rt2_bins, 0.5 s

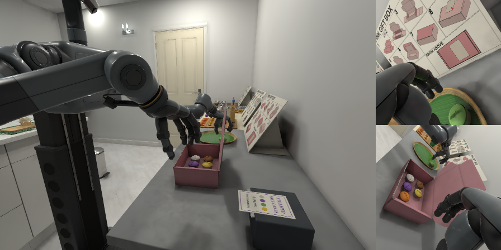R 517 -218 197, 23 4 -97, 28 95 10, 62, tips 16 7 124, 27 86 125, 6 86 125, -16 86 121. L 614 345 77, 3 25 -97, -88 -45 -14, 57, tips 17 -10 124, 27 -83 125, 6 -84 125, -13 -40 66. Base. Camera 638 -622 362, -23 94 -25, 97 23 -2

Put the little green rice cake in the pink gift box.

0 128 128 128 128 128 128 89 128 128 128 128 128 128 128 128 128 128 128 128 129 129 97 128 128 143 103 128 128 128 128 128 128 128 128 128 128 128 128 128 128 128
